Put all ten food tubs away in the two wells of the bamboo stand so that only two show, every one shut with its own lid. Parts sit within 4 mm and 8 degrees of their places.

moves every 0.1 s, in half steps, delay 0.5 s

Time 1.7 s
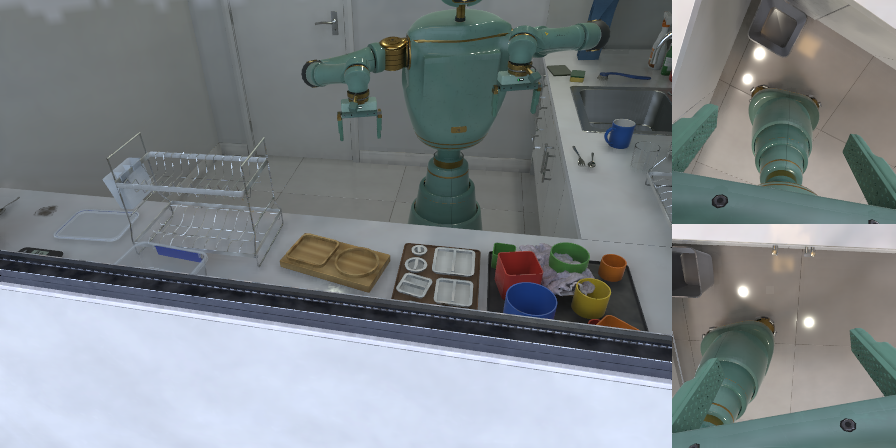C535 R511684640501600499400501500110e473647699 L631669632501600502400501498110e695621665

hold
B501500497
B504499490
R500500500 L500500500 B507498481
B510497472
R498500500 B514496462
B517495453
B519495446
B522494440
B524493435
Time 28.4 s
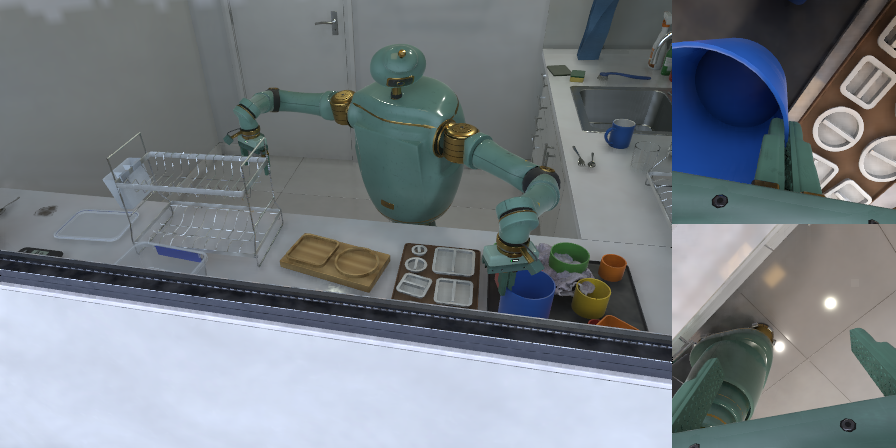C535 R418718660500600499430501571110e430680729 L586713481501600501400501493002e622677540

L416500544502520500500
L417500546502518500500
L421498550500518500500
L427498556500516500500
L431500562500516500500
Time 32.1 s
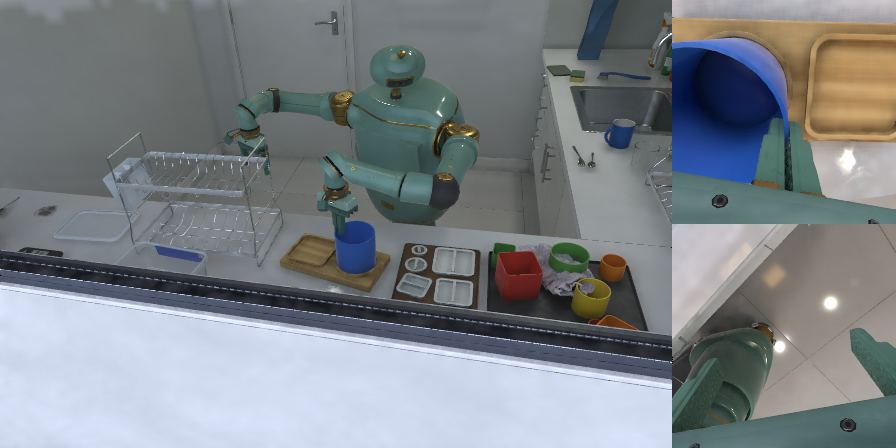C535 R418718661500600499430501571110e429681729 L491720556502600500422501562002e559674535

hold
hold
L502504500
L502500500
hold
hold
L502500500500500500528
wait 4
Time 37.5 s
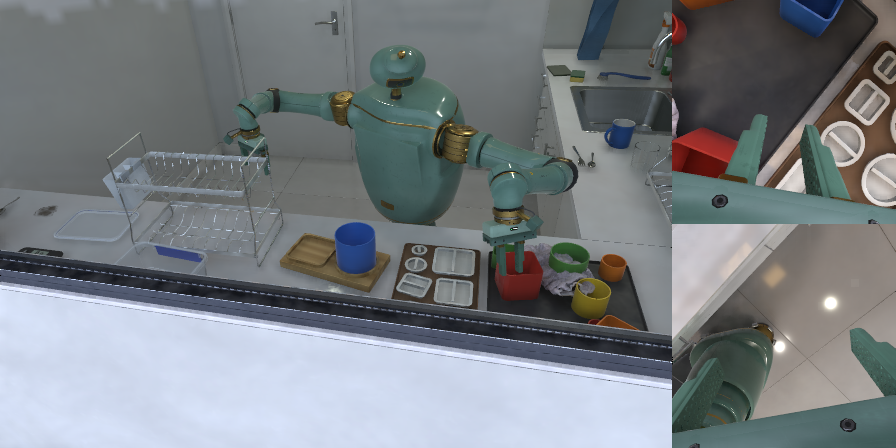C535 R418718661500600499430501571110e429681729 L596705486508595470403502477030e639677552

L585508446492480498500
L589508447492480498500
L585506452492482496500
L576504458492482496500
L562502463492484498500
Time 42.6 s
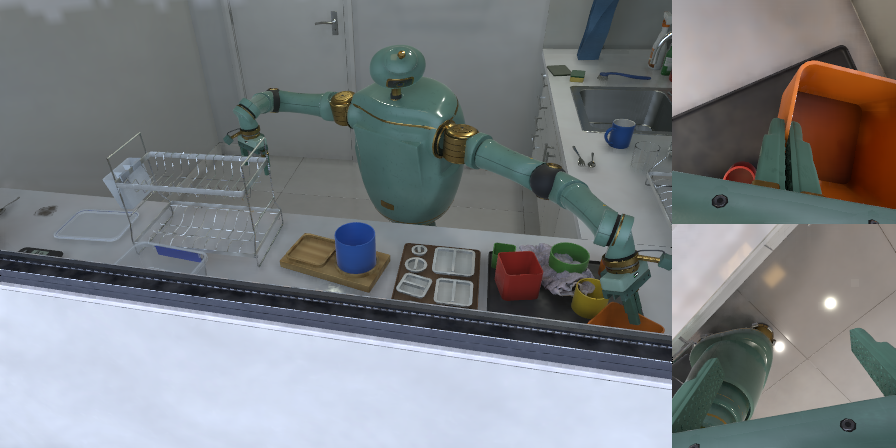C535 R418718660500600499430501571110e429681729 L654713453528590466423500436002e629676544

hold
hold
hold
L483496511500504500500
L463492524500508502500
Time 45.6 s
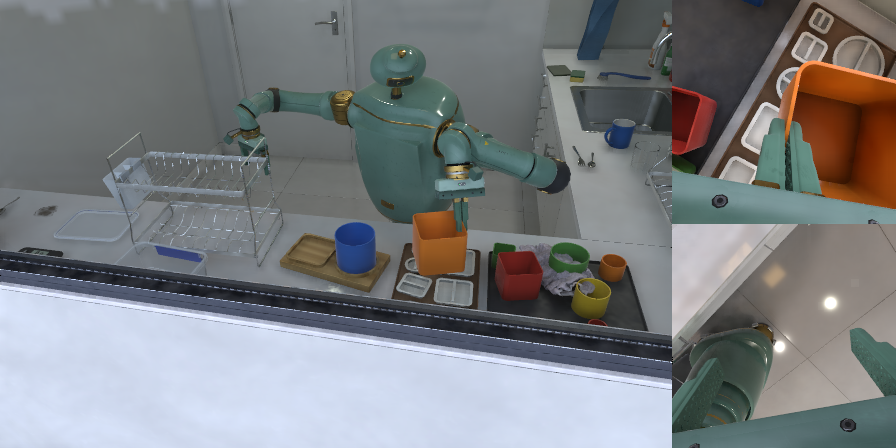C535 R418718661500600499430501571110e430680729 L566690513502589455400500496002e630673544

L411492547500518502500e424454490
L411494547500516502500
L409496547502516502500
L407498545502518502500
L408498543500518502500
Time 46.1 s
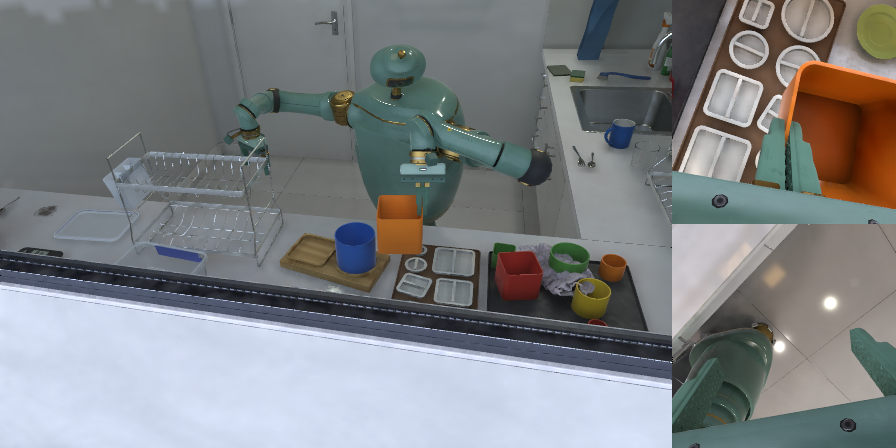C535 R418718660500600499430501571110e429681729 L541687530494590456401501515002e609657537

L408498543500516502500
L408496543500516502500e405498511
L408500543500514502500e409506513
L406506543500512502500e409508519
L410508541500512502500
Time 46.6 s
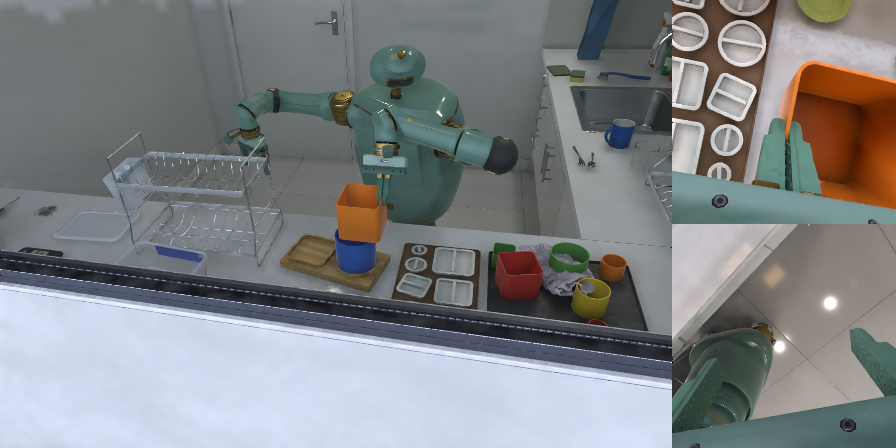C535 R418718661500600499430501571110e429681729 L519687541488590458404500528002e590651536

L420512538500510502500
L449524523
L477534511
L494530504500502502500
L500522502
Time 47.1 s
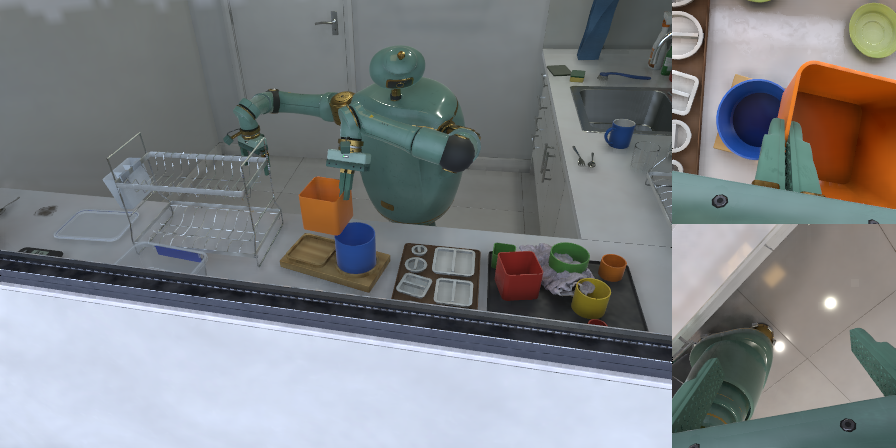C535 R418718660500600499430501571110e429681729 L493687552483590459409501540002e564650539

hold
hold
L502498500502500502500
hold
hold
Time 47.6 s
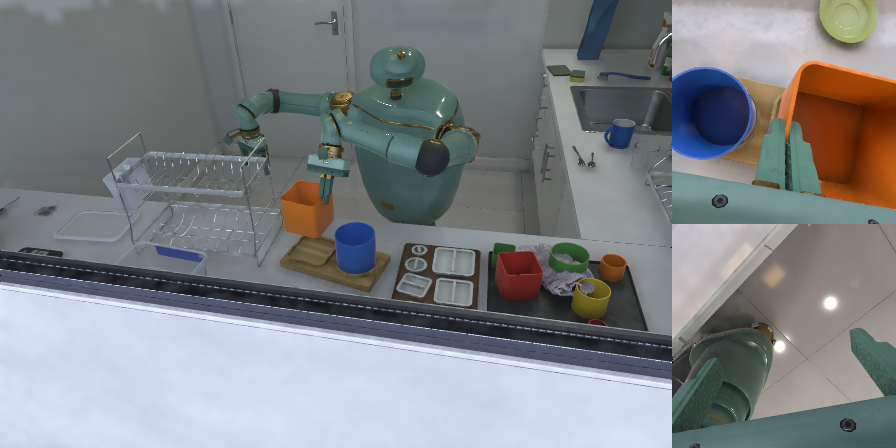C535 R418718660500600499430501571110e429681729 L481694557481590460411501545002e552654542

L500510500
L500526502e496524494
L502540502e494532494
L504548502e494534494
L504550504
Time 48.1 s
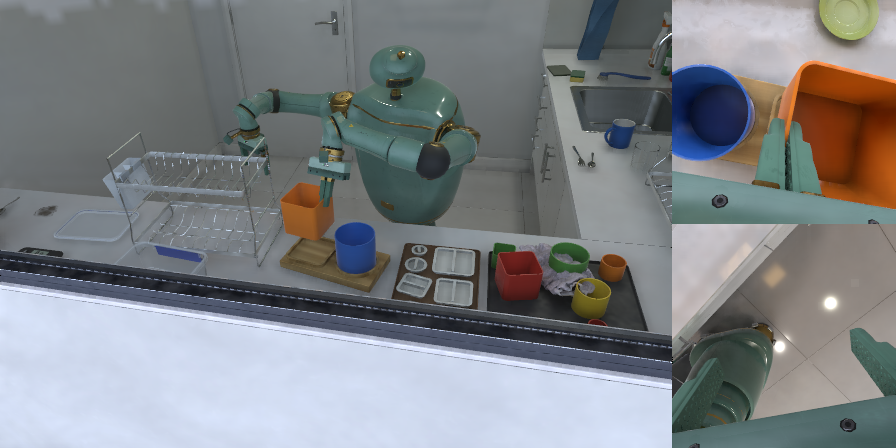C535 R418718660500600499430501571110e429681729 L481696557480590461411500545002e553655542

L500548502500500500500
L500538502
L502532504
L502522504
L500512502
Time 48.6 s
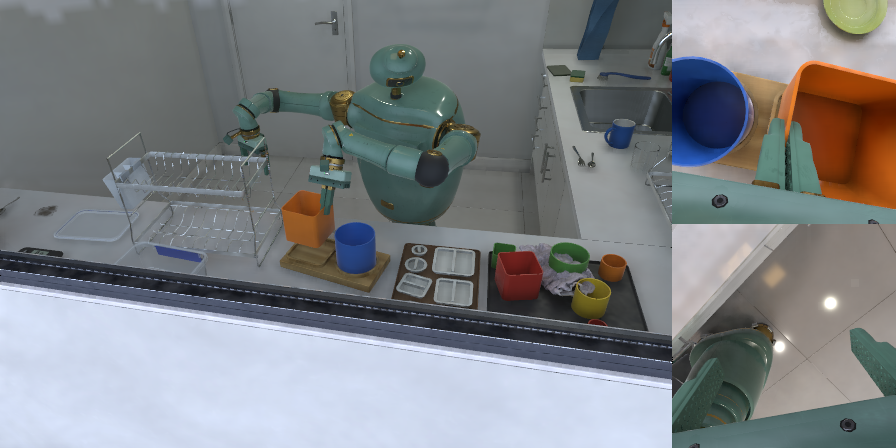C535 R418718661500600499430501571110e429681729 L481704558480590460411500545002e552661540

L500504502
hold
L502498500
hold
hold
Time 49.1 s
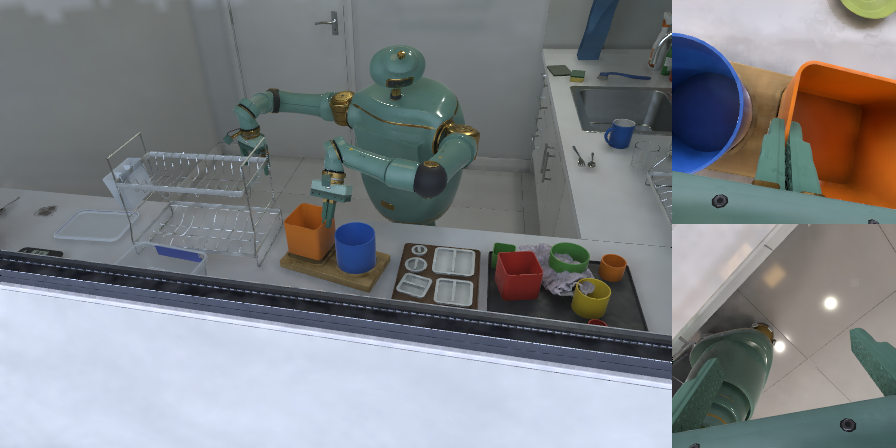C535 R418718660500600499430501571110e429681729 L481715558480590460411500545002e551668539

hold
E491501
E467504
E435508
E407512
E395513
E405512
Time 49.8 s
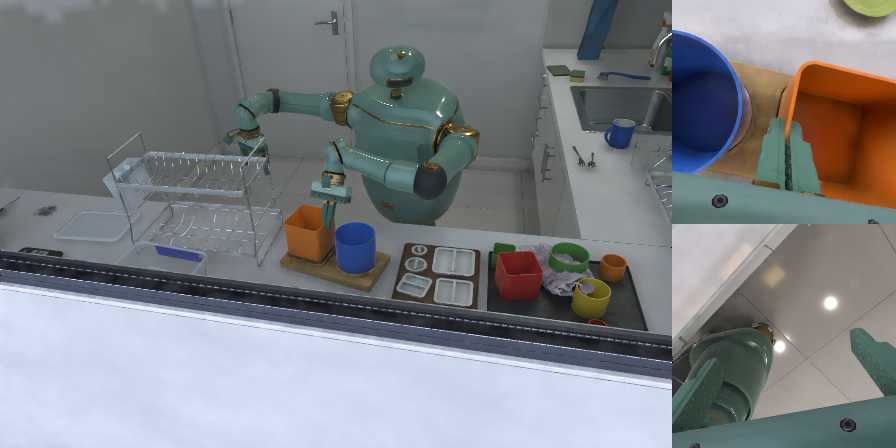C535 R418718661500600499430501571110e429681729 L481716558480590460411500545002e551668539

E434508
hold
hold
hold
hold
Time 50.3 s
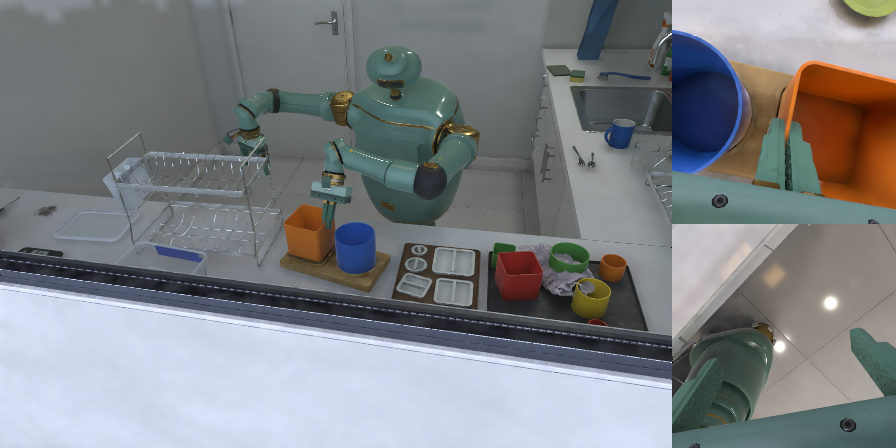C535 R418718661500600499430501571110e429681729 L481716558480590460411500545002e551668539

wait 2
L500502500498500501500
L502506499
L502508499
L500510500
L500510500
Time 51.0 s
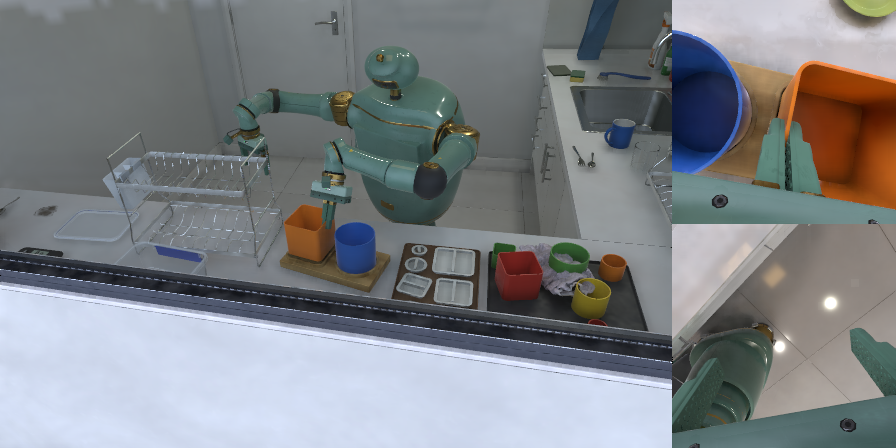C535 R418718661500600499430501571110e429681729 L481716558480590460411500545002e551668539

L501508502
L501506502
L501506502
L501504502
L501504502
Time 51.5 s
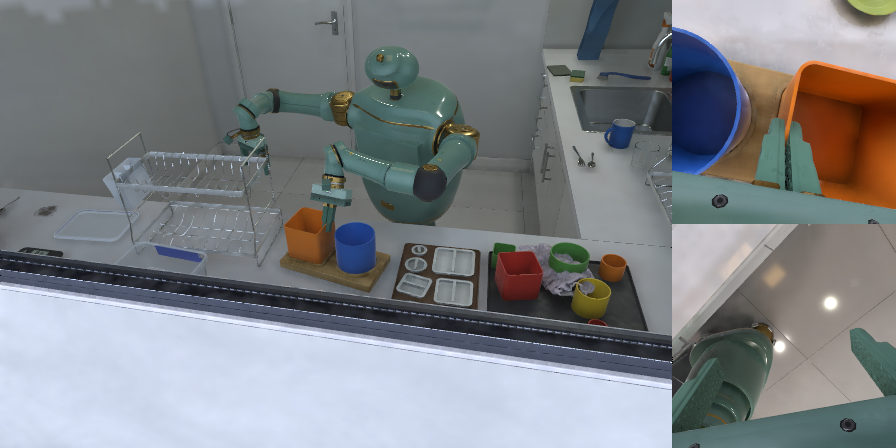C535 R418718660500600499430501571110e429681729 L481718558480589460411500545002e551670539

hold
hold
hold
L499500503
L499498503
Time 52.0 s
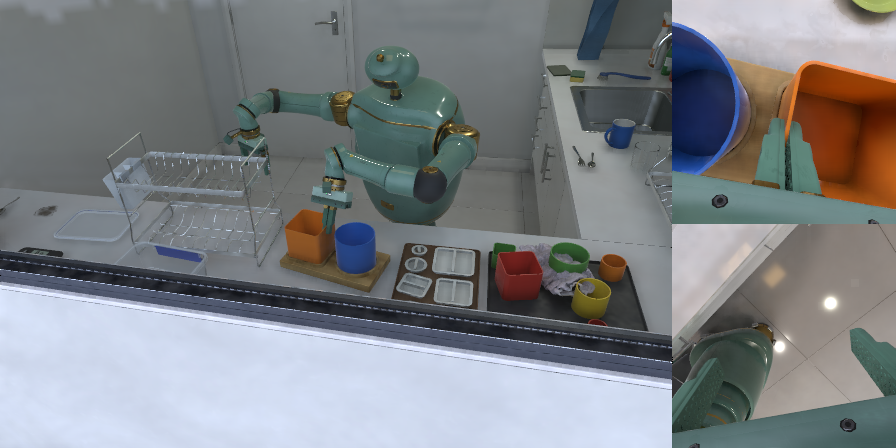C535 R418718661500600499430501571110e429681729 L481720558480589460411500545002e551671539

hold
L501498502
hold
hold
L501500502500500500518
hold
hold
L500498500
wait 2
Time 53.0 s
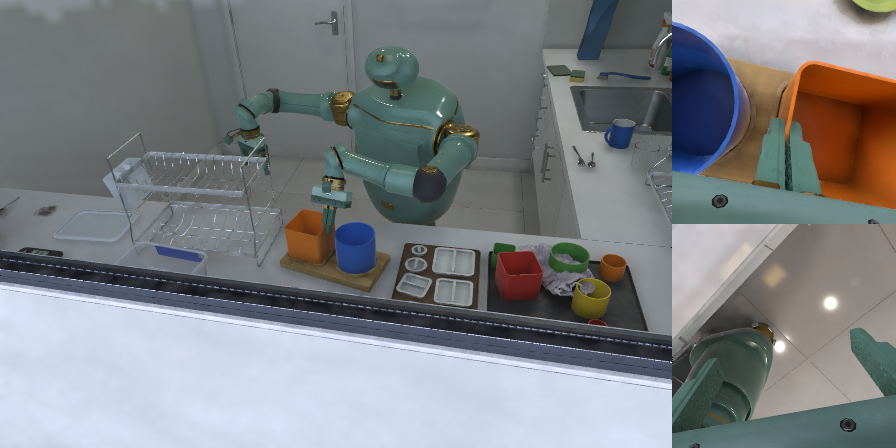C535 R418718661500600499430501571110e429681729 L481720558480589460411500545002e551671539

hold
L500484500
L500466500e501486502
L500448500
L503440501
L503446501
L500456500
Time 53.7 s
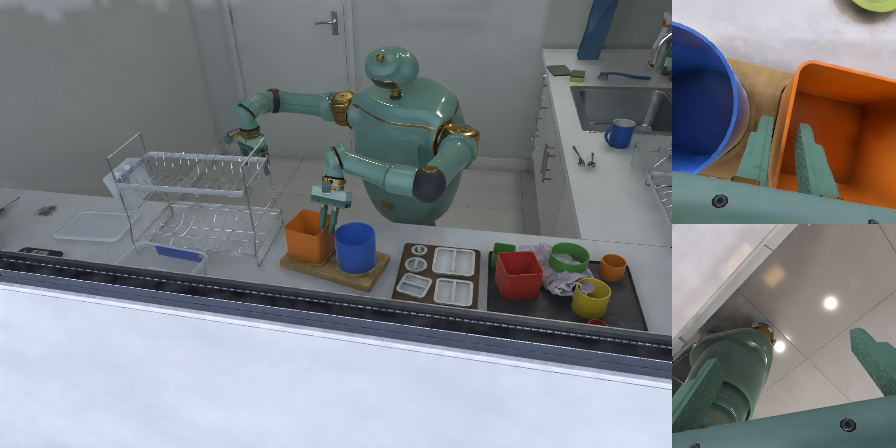C535 R418718661500600499430501571110e429681729 L481720558480589460411500545020e551671539

L500470500
L503480501
L503490501
hold
hold
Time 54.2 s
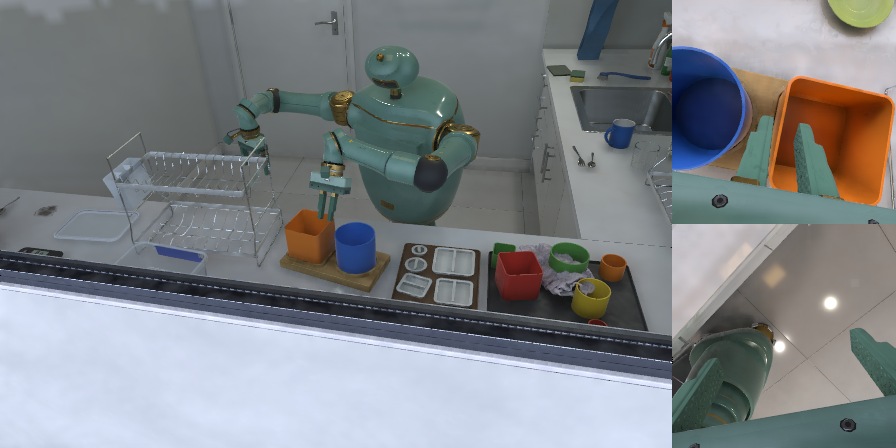C535 R418718661500600499430501571110e429681729 L481707558480589460411500545020e551662540

E502500
E519497
E548493
E578489
E596487
E594488
